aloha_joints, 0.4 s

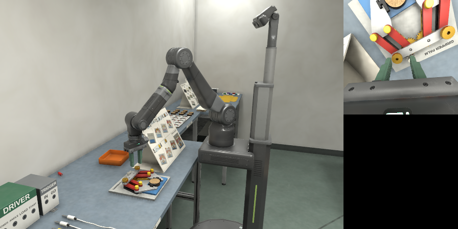R joints -51 51 85 0 45 -106, 434 360 90, -1 0 -100, 40 92 -1, 40. Torso joints 534. Base. Camera -125 1458 644, 31 -92 -24, -95 -32 0
[-0.891, 0.882, 1.486, 0.005, 0.781, -1.844, 0.36, 0.534, 0.000, 0.000, 0.000]

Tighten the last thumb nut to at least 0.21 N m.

[-0.926, 0.906, 1.406, 0.011, 0.835, -1.167, 0.36, 0.534, 0.000, 0.000, 0.000]
